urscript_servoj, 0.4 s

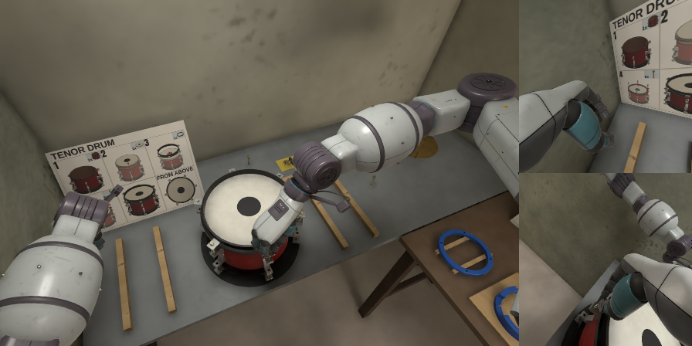R joints 109 55 -95 125 91 -43 -13, 548 -46 198, 3 7 -100, 17 98 8, 0, tips 22 44 153, 24 70 155, 9 55 83. L joints 104 38 -89 74 49 -69 73, 939 272 143, 0 0 -100, -89 -45 0, 32, tips 22 -32 153, 30 -84 155, 6 -84 154. Torso joints 479. Base. Camera 323 218 877, 47 -47 -75, -71 -70 0
servoj([1.9021, 0.9556, -1.6640, 2.1834, 1.5849, -0.7580, -0.2349]) # right
rq_move(255) # right
set_thumb([0.022, 0.044, 0.153]) # right
set_index([0.024, 0.070, 0.155]) # right
set_middle([0.009, 0.055, 0.083]) # right
servoj([1.8073, 0.6565, -1.5520, 1.3000, 0.8499, -1.2097, 1.2665]) # left
rq_move(187) # left
set_thumb([0.022, -0.032, 0.153]) # left
set_index([0.030, -0.084, 0.155]) # left
set_middle([0.006, -0.084, 0.154]) # left
set_torso([0.479])
set_base([0.000, 0.000, 0.0000])

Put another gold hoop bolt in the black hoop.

servoj([1.9012, 0.9554, -1.6645, 2.1816, 1.5844, -0.7577, -0.2358]) # right
rq_move(243) # right
set_thumb([0.022, 0.038, 0.153]) # right
set_index([0.023, 0.076, 0.155]) # right
set_middle([0.009, 0.055, 0.084]) # right
rq_move(188) # left
set_index([0.030, -0.085, 0.155]) # left
set_base([0.000, 0.000, -0.0003])
